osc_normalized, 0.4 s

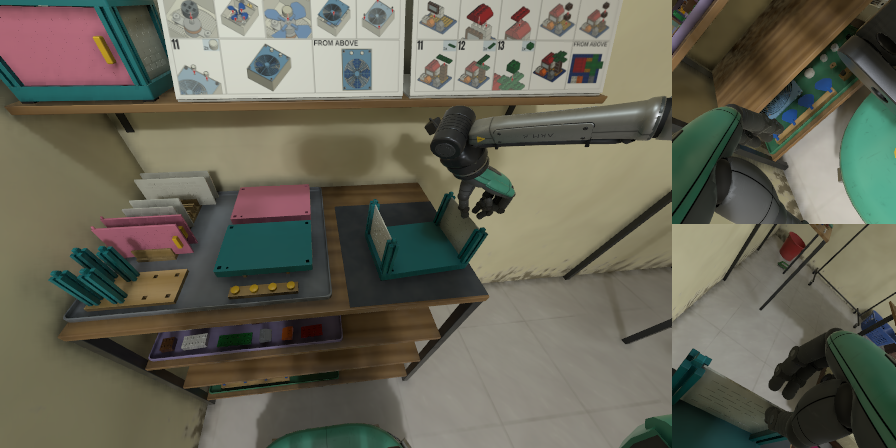R 502 -357 944, -4 -9 -99, 1 -100 9, 14, tips 15 32 124, 24 61 125, 6 61 125, -10 40 66, -21 39 59. L 68 248 468, 4 6 -100, -99 10 -3, 96, tips 15 12 123, 21 -106 124, 4 -106 125, -13 -107 122, -28 -104 102. Base. Head -6 36. Camera 150 -10 1280, 71 -9 -70, -10 -99 2

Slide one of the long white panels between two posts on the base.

[-0.057, 0.348, 0.180, -0.013, -0.006, 0.043, 0.71, 0.000, 0.000, 0.000, 0.000, 0.000, 0.000, 0.000, 0.000, 0.000, 0.000, 0.000, 0.000, 0.000, 0.000, 0.000, 0.000, 0.000, 0.000, 0.000, 0.000, 0.000, -1.00, 0.000, 0.000, 0.000, 0.000, 0.000, 0.000, 0.000, 0.000, 0.000, 0.000, 0.000, 0.000, 0.000, 0.000, 0.000, 0.000, 0.000, 0.000, 0.000, 0.000]
